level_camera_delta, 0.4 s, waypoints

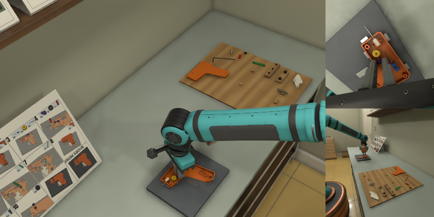R 17 1019 681, 0 100 -1, -48 1 88, 12. Camera 1060, -3 73 69, 100 4 0

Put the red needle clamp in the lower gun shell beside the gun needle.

R504470509500498500500
